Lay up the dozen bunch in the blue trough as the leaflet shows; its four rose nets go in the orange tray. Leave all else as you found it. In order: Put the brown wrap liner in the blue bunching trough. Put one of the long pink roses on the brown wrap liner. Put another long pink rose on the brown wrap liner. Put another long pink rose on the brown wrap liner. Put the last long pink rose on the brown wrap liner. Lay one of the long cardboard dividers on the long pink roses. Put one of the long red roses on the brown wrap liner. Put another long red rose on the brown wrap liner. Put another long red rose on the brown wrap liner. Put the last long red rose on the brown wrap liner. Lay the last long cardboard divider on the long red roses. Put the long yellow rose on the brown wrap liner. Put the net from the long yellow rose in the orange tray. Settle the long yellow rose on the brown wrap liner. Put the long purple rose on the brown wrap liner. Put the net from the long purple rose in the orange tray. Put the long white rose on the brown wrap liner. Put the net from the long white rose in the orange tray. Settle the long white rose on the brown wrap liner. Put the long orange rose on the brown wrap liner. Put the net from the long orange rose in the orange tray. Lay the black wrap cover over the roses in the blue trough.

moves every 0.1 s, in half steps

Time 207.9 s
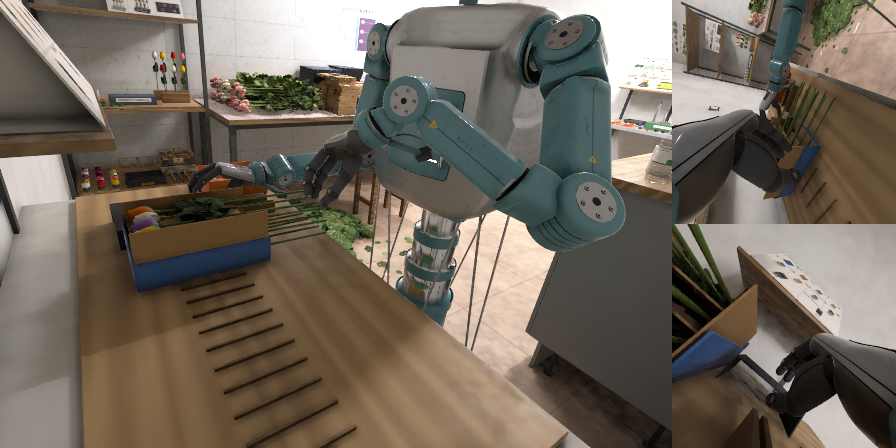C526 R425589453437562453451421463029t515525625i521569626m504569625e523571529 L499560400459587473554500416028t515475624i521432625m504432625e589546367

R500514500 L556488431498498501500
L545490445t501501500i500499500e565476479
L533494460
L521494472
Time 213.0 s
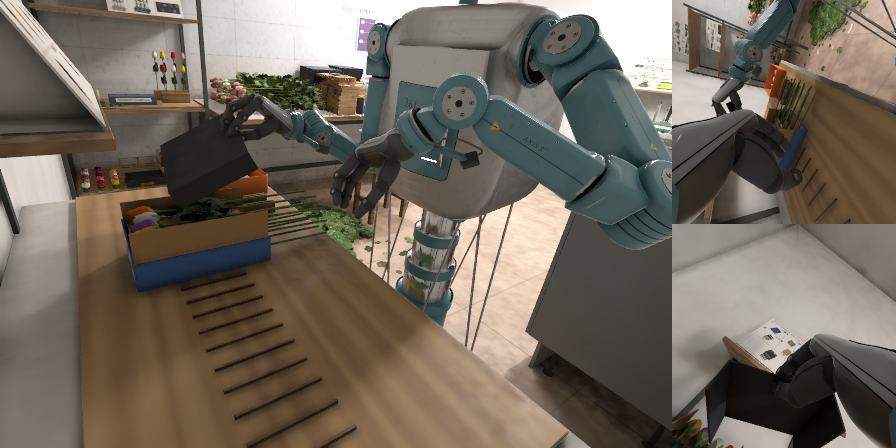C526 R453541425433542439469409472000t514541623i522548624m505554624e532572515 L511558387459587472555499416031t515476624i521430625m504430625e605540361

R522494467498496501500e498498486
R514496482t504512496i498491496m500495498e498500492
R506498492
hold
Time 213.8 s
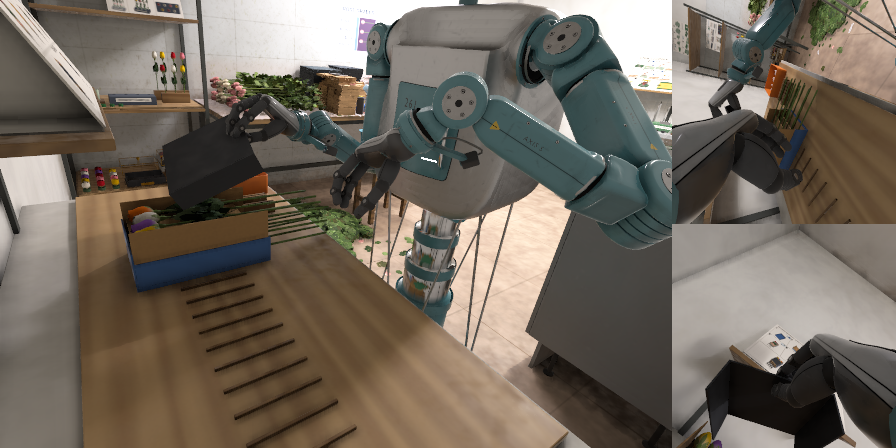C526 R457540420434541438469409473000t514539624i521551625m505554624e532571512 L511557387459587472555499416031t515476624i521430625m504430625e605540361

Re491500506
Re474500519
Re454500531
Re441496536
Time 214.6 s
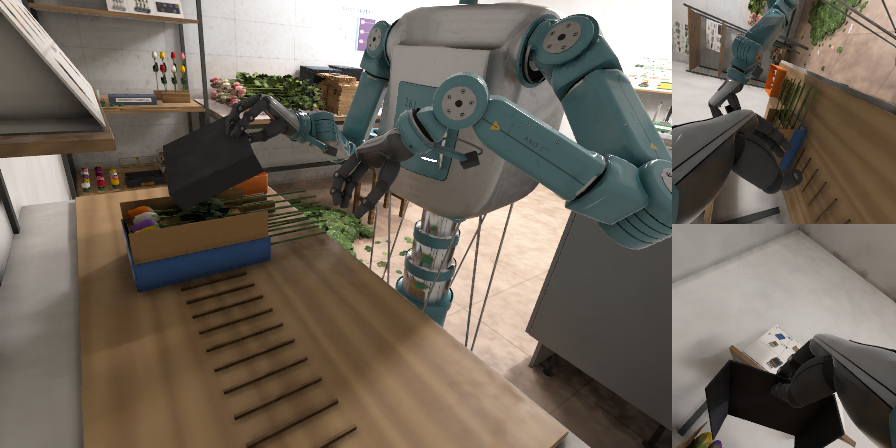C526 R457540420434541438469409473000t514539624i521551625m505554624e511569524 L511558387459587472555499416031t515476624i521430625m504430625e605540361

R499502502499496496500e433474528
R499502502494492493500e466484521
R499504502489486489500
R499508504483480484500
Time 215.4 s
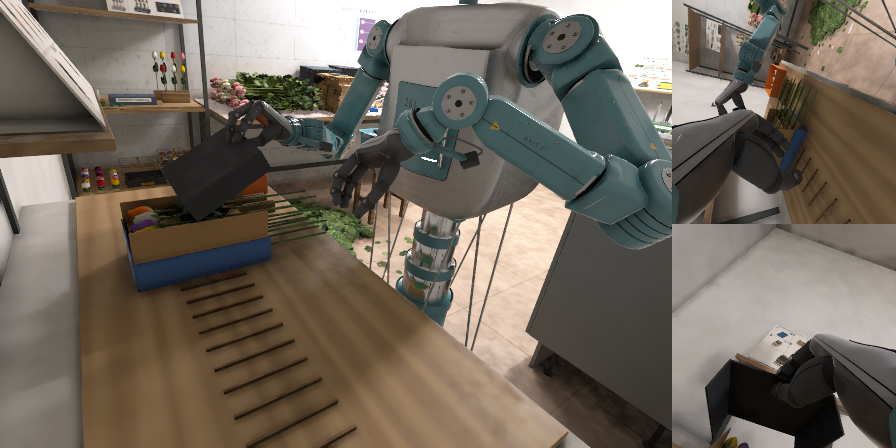C526 R456544421452539422460411480000t515539624i521551625m505553624e505566532 L511558387459587472555499416031t515476624i521430625m504430625e605540361

R498528507498500499500
R496528507495502497500
R495530505493506496500e541514489
R497532505491508496500e542514487
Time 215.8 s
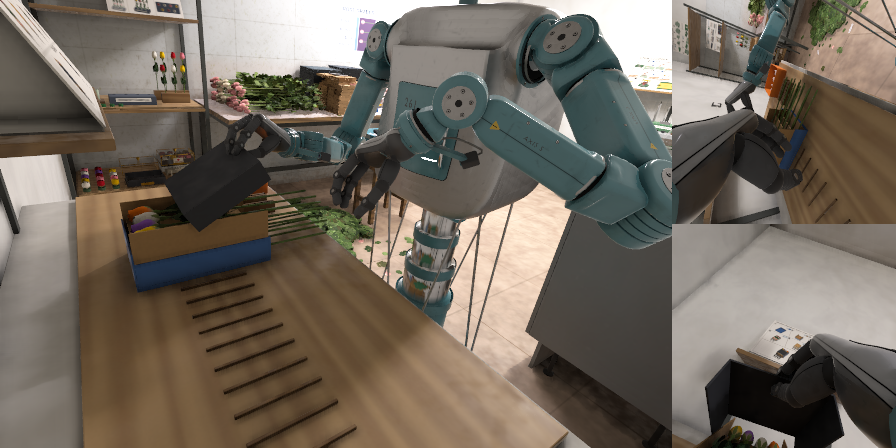C526 R456550422452537421458411483000t515539624i521551625m505553624e513568531 L511557387459587472555499416031t515476624i521430625m504430625e605540361

R499530504489508497500
R501526504491506496500
R502518501493504498500e514502496
Re506502498
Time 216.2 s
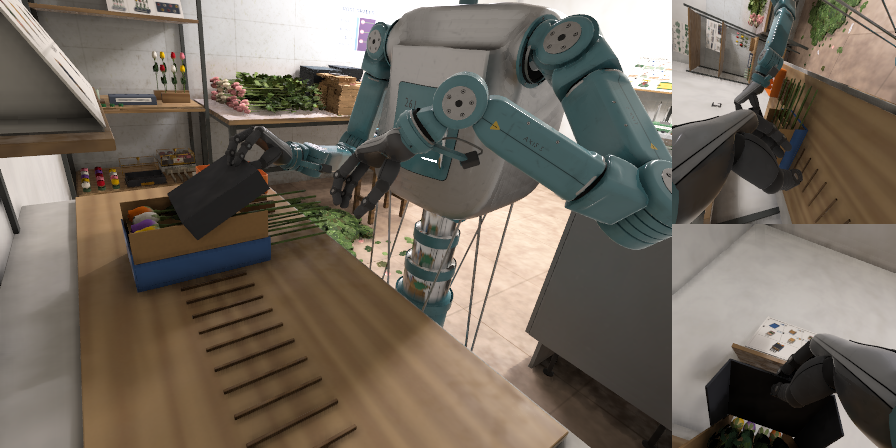C526 R456555423449534421455411491000t515539624i521551625m505553624e519570529 L511557387459587472555499416031t515476624i521430625m504430625e605540361

hold
Rt506514495i499487494
hold
hold
hold
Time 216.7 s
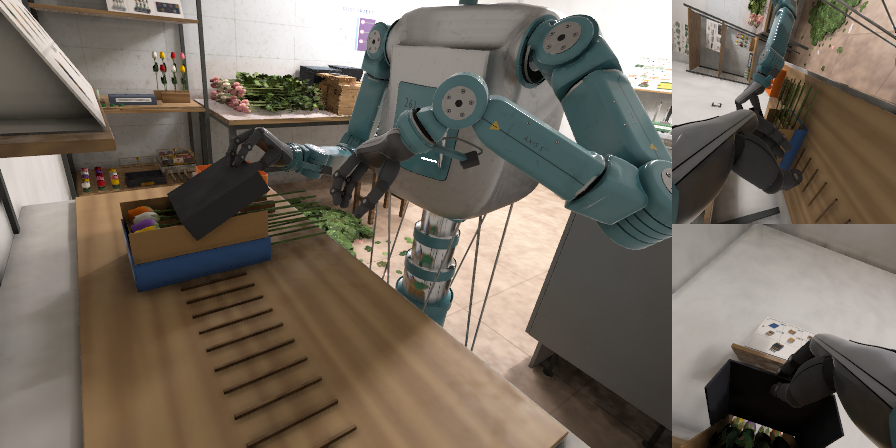C526 R456556423449533421455411492000t515539624i521550625m505553624e519570529 L511557387459587472555499416031t515476624i521430625m504430625e605540361

R500504500506500500500t505511496i499490495m499497498
R502510501515500502500t504509497i499491496m499498499e507500502
R507514502523500502500t504507498i499493497m500499499e502498508
R507516504530500503500t503506498i500494498
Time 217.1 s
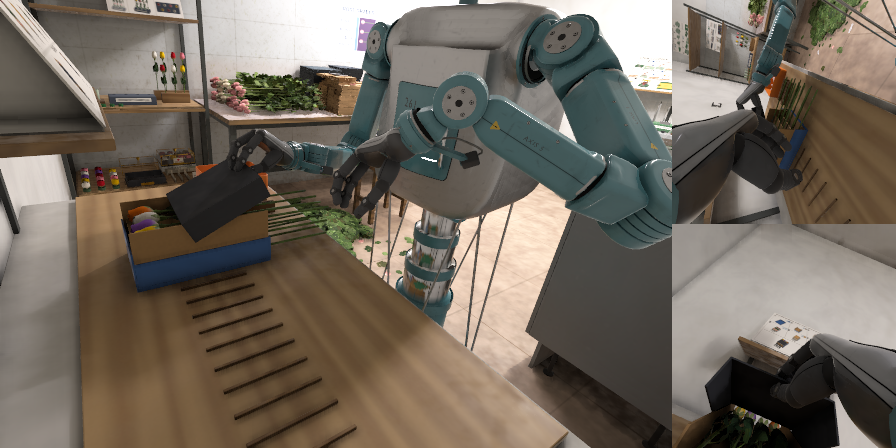C526 R456558424448542426456412481000t515538624i521551625m504553624e520570530 L511557387459587472555499416031t515476624i521430625m504430625e605540361

R509520504534500503500i500495498m501500500
R509524502536502503500t502505498
R509530502533504500500m500501500
R509534504531508498500t501505499i499496499
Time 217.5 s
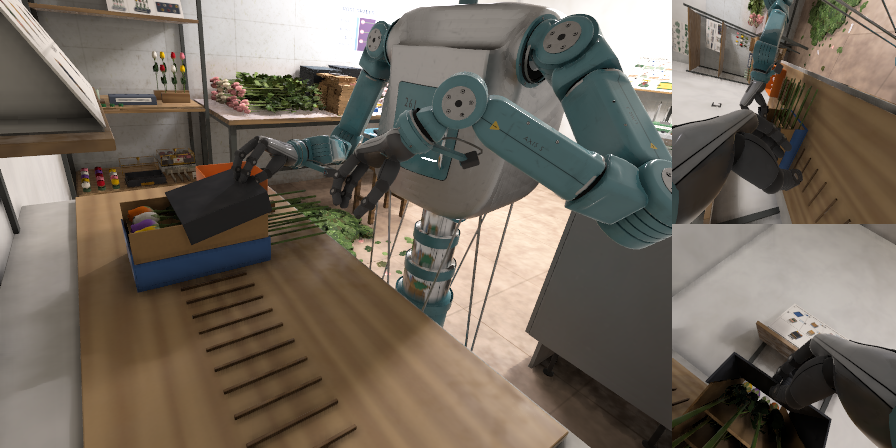C526 R458563425446556437457418463001t515536624i521550625m505554624e510567534 L511558387459587472555499416031t515476624i521430625m504430625e605540361

R509536502526510495500
R508534500519512493500
R504530501511512493500m500500501
R504522499507510494500t501506498i500495498
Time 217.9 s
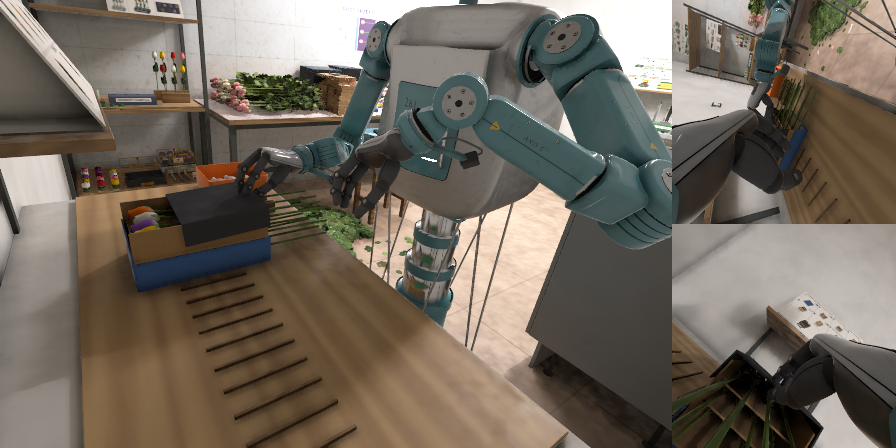C526 R460571425444566450451425456007t515532626i521553626m505555625e511568532 L511558387459587472555499416031t515476624i521430625m504430625e605540361

R502514499t500503499i500498499m500499500
R500506500t500502500i500500499m500499499
Rt500501500i500501500m500501499
Rt500501499i500502500m500502499
R500500500t500500499i500502500m500502500
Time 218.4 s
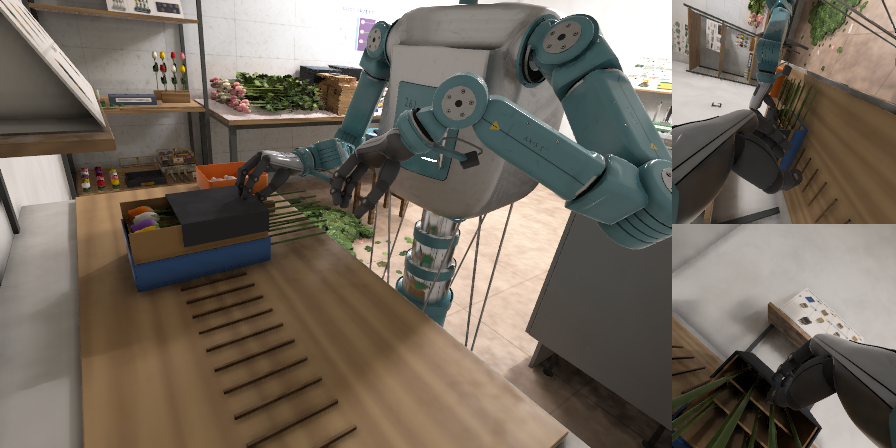C526 R460572426444567452449426456011t515530626i522555626m504556624e512568531 L511557387459587472555499416031t515476624i521430625m504430625e605540361

Rt500497499i500506500m500506501
Rt500494499i500513499m500509501
Rt500496499i499511499m500507501
R502498501t500499499i499506499
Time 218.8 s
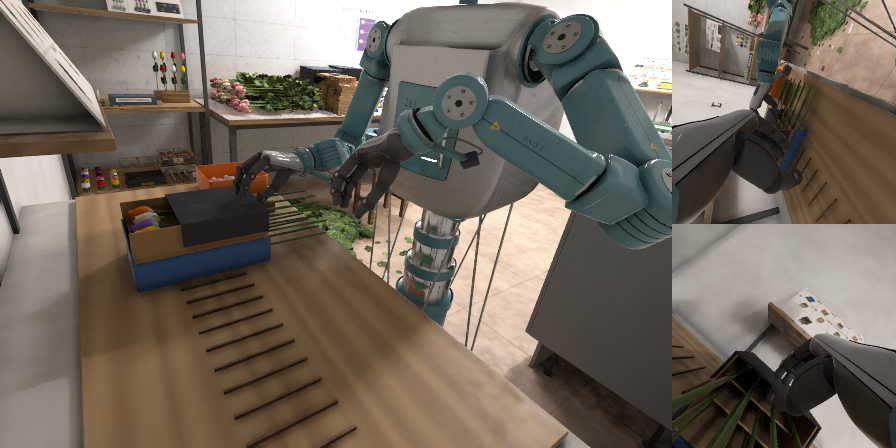C526 R460572426444567452449426456024t515526624i521566625m504564625e512568531 L511557387459587472555499416031t515476624i521430625m504430625e605540361

R515498510t500501500i499500500
R533494522t500502500i500499500e515502525
R540472527e512500528
R534448526t500498500i501503500m500504500e502496522
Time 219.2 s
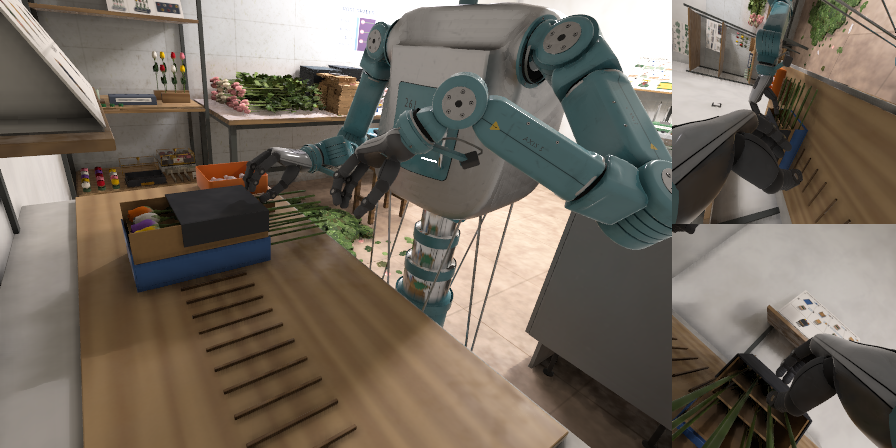C526 R464571429444567452449426456024t515527624i521566625m504565625e514569535 L511558387459587472555499416031t515476624i521430625m504430625e605540361

R508432529498496501500e476488527
R477428539498494501500e450476538
R448446553499490502500t500494500i500506500m500507500e438460562
R431470562497488503500t500498500i500502500m500502500e439446584
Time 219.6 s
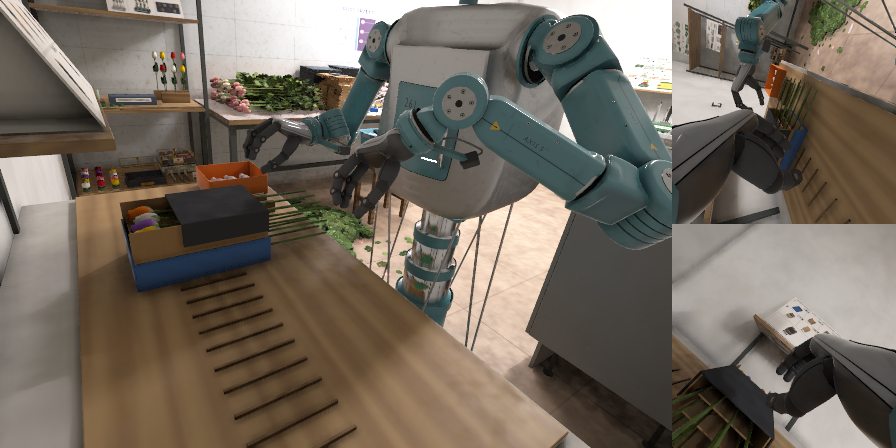C526 R464557436445567450451425455029t515525624i521569625m504569625e506563544 L511558387459587472555499416031t515476624i521430625m504430625e605540361

R431484562497488503500t500493500i500506500m500507500e452442583
R439490551499488502500t500498500i500501500m500502500
R456494536499492502500t500493500i500507500m500507500
R471496524498496501500t500494500i500506500m500505500
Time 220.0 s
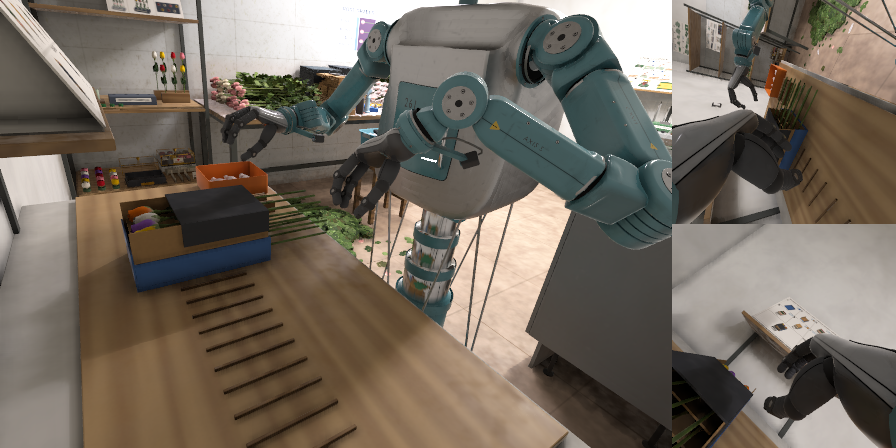C526 R449554448449564443457424452041t515519624i521575625m504576625e497553558 L511557387459587472555499416031t515476624i521430625m504430625e605540361

R487498512
R495498503m500502500
hold
hold
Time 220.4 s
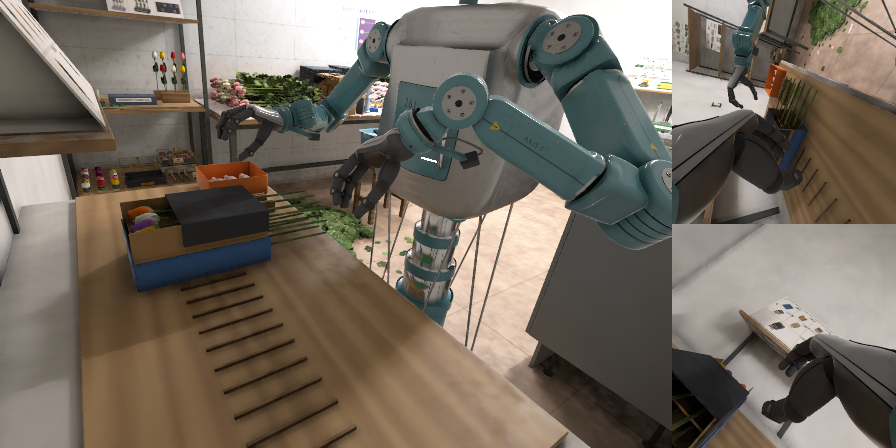C526 R447553450449564443457423452051t515514624i522580625m504580625e497551560 L511558387459587472555499416031t515476624i521430625m504430625e605540361

hold
hold
hold
hold
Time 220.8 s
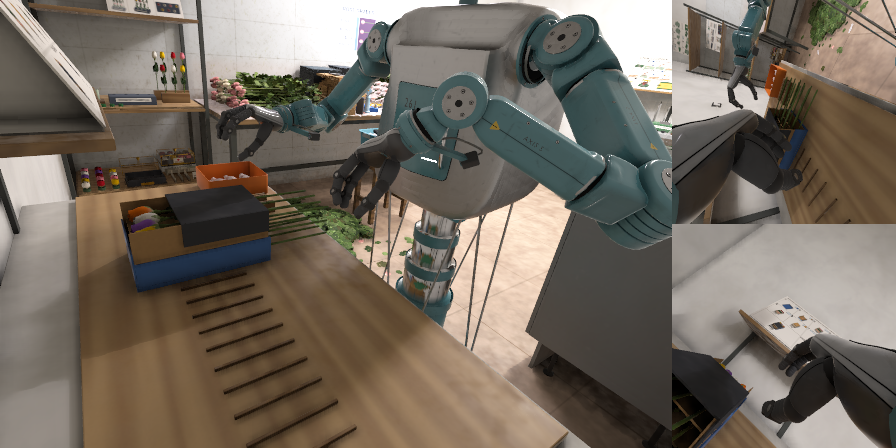C526 R447553450449564443457423452051t515514624i522580625m504580625e497551560 L511557387459587472555499416031t515476624i521430625m504430625e605540361

hold
hold
hold
hold
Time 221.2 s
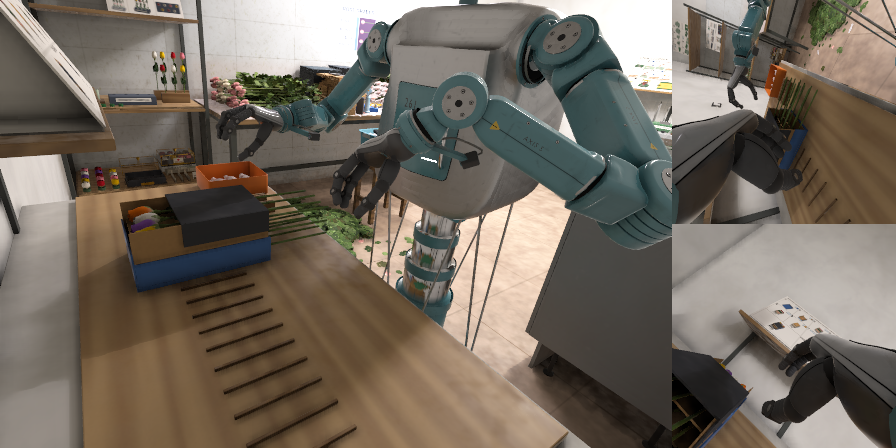C526 R447553450449564443457423452051t515514624i522580625m504580625e497551560 L511557387459587472555499416031t515476624i521430625m504430625e605540361

done
